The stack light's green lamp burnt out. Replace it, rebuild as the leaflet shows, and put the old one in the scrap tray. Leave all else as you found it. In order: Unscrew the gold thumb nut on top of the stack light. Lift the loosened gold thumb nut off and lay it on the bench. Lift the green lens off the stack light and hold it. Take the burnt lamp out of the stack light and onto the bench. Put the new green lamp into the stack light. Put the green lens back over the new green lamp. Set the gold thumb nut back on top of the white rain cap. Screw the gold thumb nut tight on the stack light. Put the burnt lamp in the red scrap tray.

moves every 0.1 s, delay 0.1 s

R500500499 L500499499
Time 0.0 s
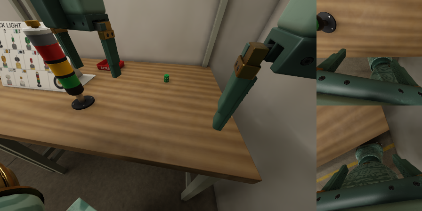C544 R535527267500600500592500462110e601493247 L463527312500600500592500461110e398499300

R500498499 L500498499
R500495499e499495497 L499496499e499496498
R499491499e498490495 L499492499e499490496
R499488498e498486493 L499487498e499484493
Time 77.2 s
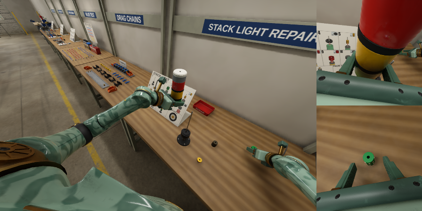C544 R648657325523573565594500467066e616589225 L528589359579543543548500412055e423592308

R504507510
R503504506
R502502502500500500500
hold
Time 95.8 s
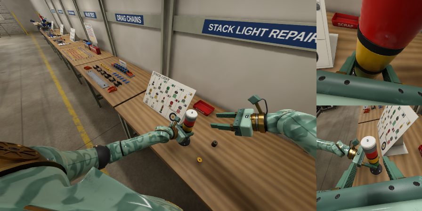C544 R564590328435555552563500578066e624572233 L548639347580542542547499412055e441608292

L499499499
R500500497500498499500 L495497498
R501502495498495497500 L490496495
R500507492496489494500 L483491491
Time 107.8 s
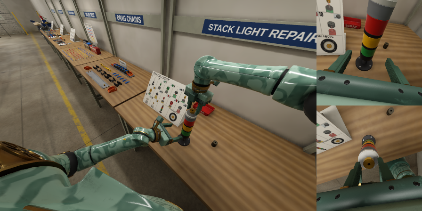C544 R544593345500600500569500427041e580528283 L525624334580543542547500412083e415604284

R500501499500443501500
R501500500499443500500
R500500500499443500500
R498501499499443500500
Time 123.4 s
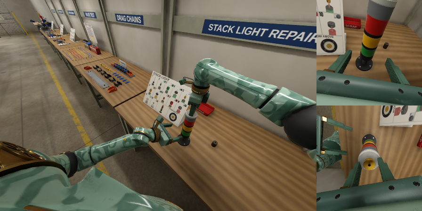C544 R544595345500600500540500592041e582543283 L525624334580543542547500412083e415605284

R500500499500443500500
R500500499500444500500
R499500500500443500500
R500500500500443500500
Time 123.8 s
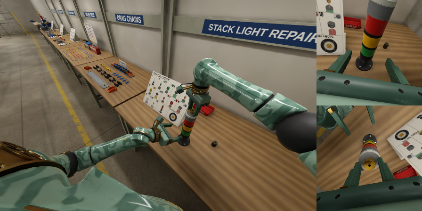C544 R544595345500600500458500591041e581548283 L525624334580543542547500412083e415605284

R500500499499443500500
R500500499499442500500
R500500500500443500500
R500500500500443500500
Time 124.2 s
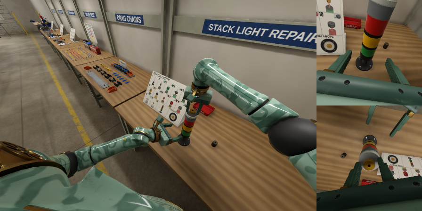C544 R544595345500600499405500530041e579552283 L525624334580543542547500412083e415605284

R500499500500443500500
R500499500500443500500
R500500499500443500500
R499500499499447500500
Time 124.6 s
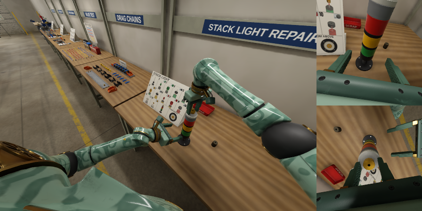C544 R544595345500600500414500449041e577556282 L525624334580543542547500412083e415605284

R499500500499466500500
R500499500500488500500
hold
R500500499500500500460
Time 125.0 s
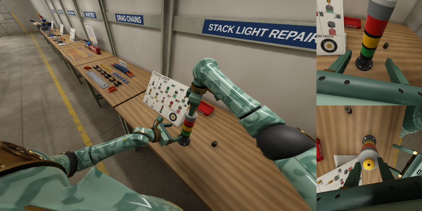C544 R544595345500600500450500413041e576558282 L525624334580543542547500412083e415605284

hold
hold
hold
R499500499500504500500
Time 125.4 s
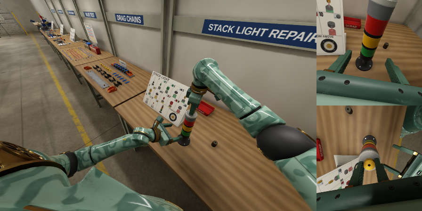C544 R544595345500600500450500413027e576558282 L525624334580543542547500412083e415605284

R499500499500523500500
R499500499501544500500
R499500499501555500500
R499500499501558500500
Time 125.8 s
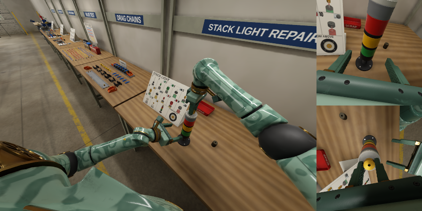C544 R544595345500600500426500433027e577557282 L525624334580543542547500412083e415605284

R499500499501558500500
R499500499501558500500
R499500499501558499500
R499500499500557499500
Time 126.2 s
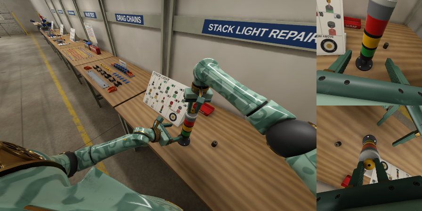C544 R544595345500600500401500511027e579553283 L525624334580543542547500412083e415605284

R499500499500557499500
R499500499500558500500
R499500499500557499500
R499500499500557499500
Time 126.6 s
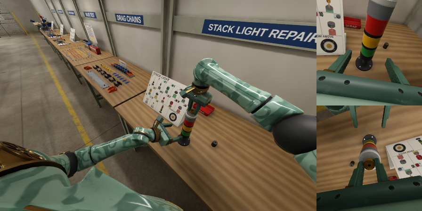C544 R544595345500600500442500581027e580549283 L525624334580543542547500412083e415605284

R499500499501557500500
R499500499501557500500
R499500499501557500500
R499500499501557500500
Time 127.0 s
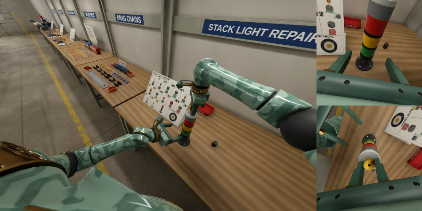C544 R544595345500600500521500598027e581544283 L525624334580543542547500412083e415605284

R500500499501557499500
R500500499501557499500e500486501
R500500500501557499500
R500500500501558499500
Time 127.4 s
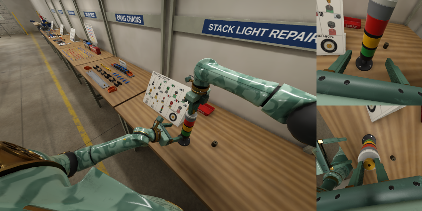C544 R544595345500600500587500550027e582539283 L525624334580543542547500412083e415605284

R500500500501557499500
R500500500501556499500
R500500499501557499500
R500500499501557499500e497484500
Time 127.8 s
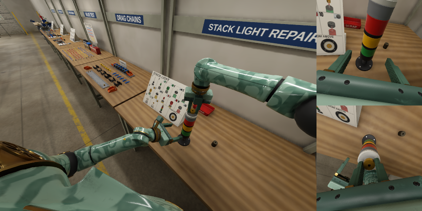C544 R544595345499600500595500469027e581534283 L525624334580543542547500412083e415605284

R500500499500557499500
R501500499500557499500
R501500499500557499500
R501500499500553499500
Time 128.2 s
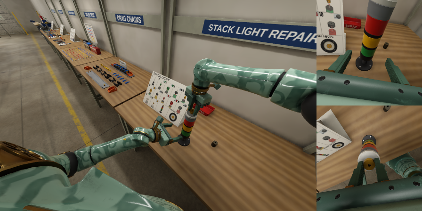C544 R544596345500600500540500408027e580529283 L525624334580543542547500412083e415605284

R501500499500533499500
R501500499500513499500
hold
hold
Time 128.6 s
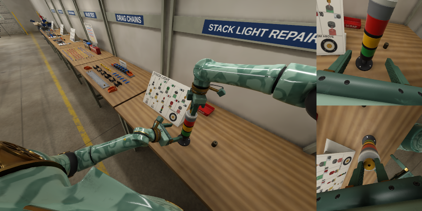C544 R544596345500600500490500400027e579526283 L525624334580543542547500412083e415605284

R501500499500499499515
R501500499500499499514
hold
hold
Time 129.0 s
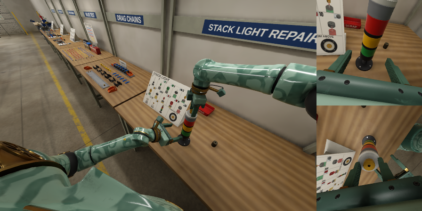C544 R544596345500600500490500400041e578526283 L525624334580543542547500412083e415605284

R500499500500496500500
R500499500500477500500
R500500500500456501500
R500500500499445501500e503509500
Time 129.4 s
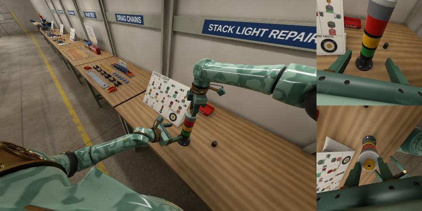C544 R544596345500600500504500400041e579526283 L525624334580543542547500412083e415605284

R500500500499443500500
R499499499500443500500
R499499499500443500500
R500500499500443500500
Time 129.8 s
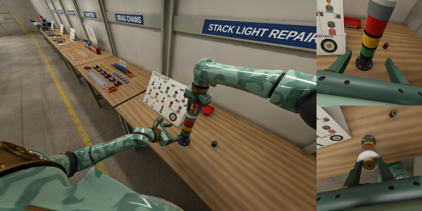C544 R544595345500600500575500434041e581531283 L525624334580543542547500412083e415605284

R500500500499443500500
R500500500499443500500
R499500500499442500500
R500500499500443500500
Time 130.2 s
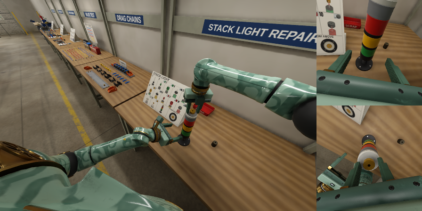C544 R544595345500600500599500512041e582537283 L525624334580543542547500412083e415605284

R500499499500444500500
R500499499500444500500
R499500500499443500500
R499500500499442500500
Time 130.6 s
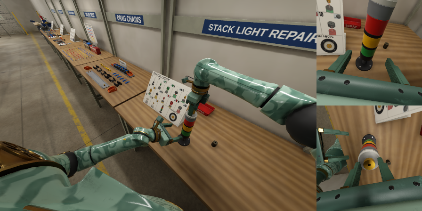C544 R544595345500600500558500582041e582542283 L525624334580543542547500412083e415605284

R499500500500443500500
R500500499500443500500
R500499499500444500500
R500500499500444500500
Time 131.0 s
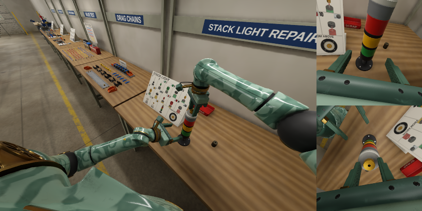C544 R544595345500600500477500597041e581547283 L525624334580543542547500412083e415605284

R500500500500444500500
R500500500499443500500
R500499500500443500500
R500500500500443500500
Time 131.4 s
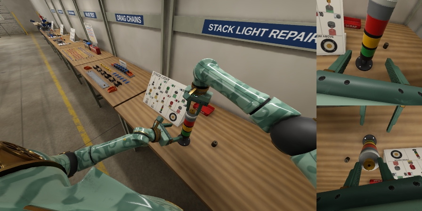C544 R544595345500600500413500549041e579551283 L525624334580543542547500412083e415605284

R500500499500444500500
R499499499499444500500
R499499500500444500500
R500500500500443500500
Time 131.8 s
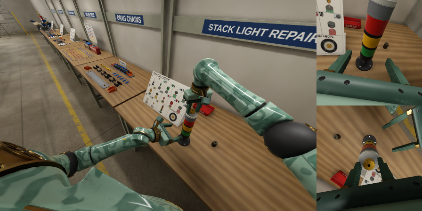C544 R544595345500600500405500468041e578555283 L525624334580543542547500412083e415605284

R500500499500447500500
R500499499500466500500
R500499500500487500500
hold
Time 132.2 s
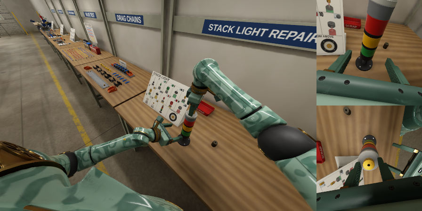C544 R544595345500600500448500414041e576558282 L525624334580543542547500412083e415605284

R499500500500500500460
hold
R500500499
hold
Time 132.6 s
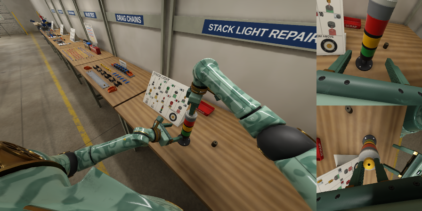C544 R544595345500600500450500413025e576558282 L525624334580543542547500412083e415605284

R500500499500504500500
R500500499500524500500
R500500499500545500500
R500500499500555500500
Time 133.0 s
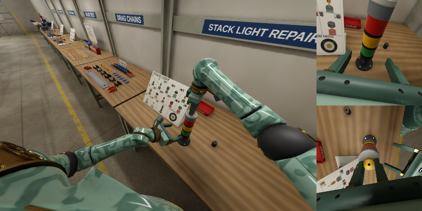C544 R544595345500600500439500421025e576558282 L525624334580543542547500412083e415605284

R500500498500557500500
R500500498501558500500
R500500498501557500500
R499500498501557500500
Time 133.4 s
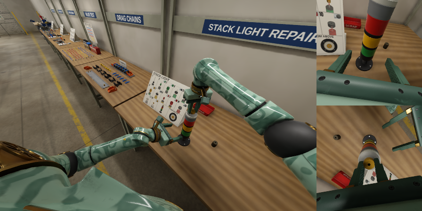C544 R544595345500600500400500490025e578554282 L525624334580543542547500412083e415605284

R499500498500557500500
R499500498500557500500
R499500498500558500500
R499500498500558500500
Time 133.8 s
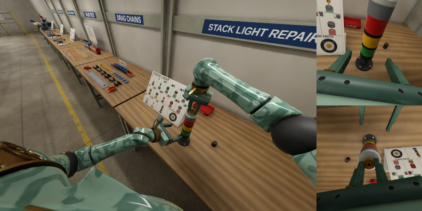C544 R544595345500600500426500567025e580550283 L525624334580543542547500412083e415605284

R498500498501557499500
R498500499501557499500
R498500499501557500500
R498500499501557500500
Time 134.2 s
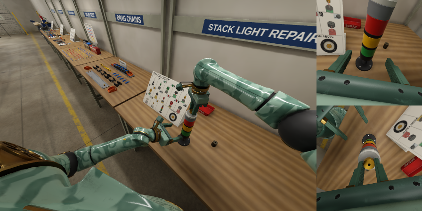C544 R544595345500600500500500600025e581545283 L525624334580543542547500412083e415605284

R498500500501557500500
R499501500501557500500
R499501500501557500500
R499501500501557499500
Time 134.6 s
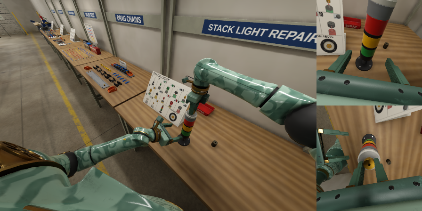C544 R544595345500600499574501567025e581541283 L525624335580543542547500412083e415605284

R499501500501557499500e499484500
R500501501501557499500
R500501501501557499500
R500501501501557499500
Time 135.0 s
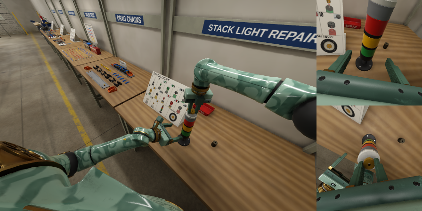C544 R544596345499600499599501489025e581535284 L525624335580543542547500412083e415605284

R501501501501557499500
R501501500501557499500
R501501500501558498500
R501501500500557498500
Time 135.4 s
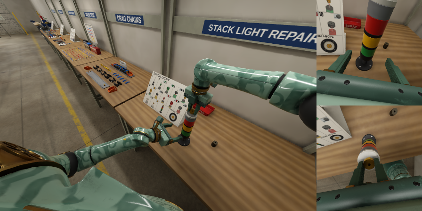C544 R543596345499600500559500419025e581531283 L525624335580543542547500412083e415605284

R502501500500553499500
R502501500500534499500
hold
hold
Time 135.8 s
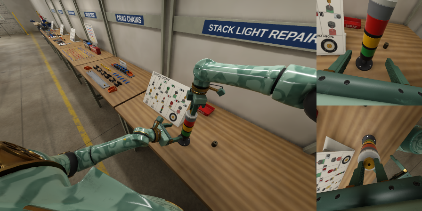C544 R544596345499600500492500400025e579526283 L525624335580543542547500412083e415605284

hold
R502500499500500499516
hold
hold
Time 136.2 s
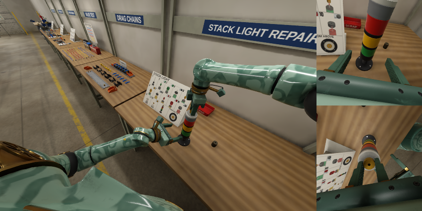C544 R544596345500600500490500401041e579526283 L525624334580543542547500412083e415605284

hold
R499500500500487500500e499500500
R499500500500465500500
R500500500500449500500
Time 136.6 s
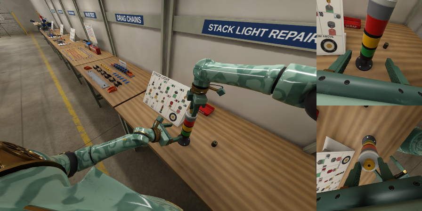C544 R544596345500600500504500400041e579526283 L525624334580543542547500412083e415604284

R501499499499444500500
R500500499499443500500
R500500500500442500500
R500500500500443500500
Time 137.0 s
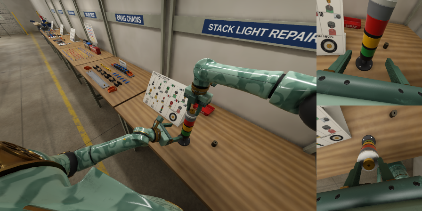C544 R544596345500600500576500435041e580531283 L525624334580543542547500412083e415605284

R500500499499444500500
R499500499499443500500
R499500500499443500500
R499500500500443500500e501509499
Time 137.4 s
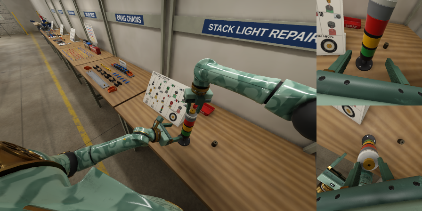C544 R544595345500600500599500512041e582537283 L525624334580543542547500412083e415605284

R500499499500443500500
R501499499499443500500
R500500500499443500500
R499500500500442500500
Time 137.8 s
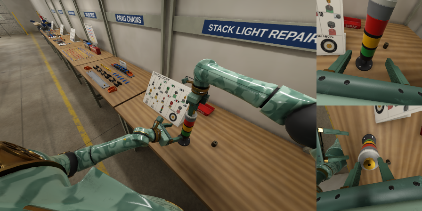C544 R544596345500600500557500582041e582541283 L525624335580543542547500412083e415605284

R499500500500443500500
R500500499500443500500
R500500499499444500500
R500500499499443500500
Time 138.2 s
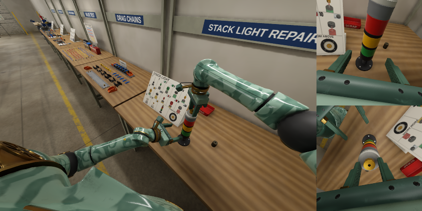C544 R544596345500600500477500597041e581547283 L525624334580543542547500412083e415605284

R499500500500444500500
R499500500500443500500
R500499500500442500500
R500500499500443500500
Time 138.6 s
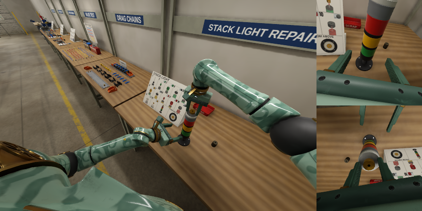C544 R544596345500600500412500548041e580551283 L525624334580543542547500412083e415605284

R500500500500444500500
R499500500499443500500
R499499500499443500500
R500500499500443500500
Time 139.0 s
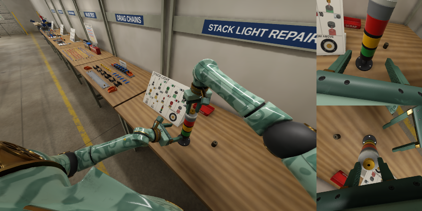C544 R544596345500600500405500467041e578555283 L525624335580543542547500412083e415605284

R500500499500444500500
R500500499500456500500
R500499500500478500500
hold
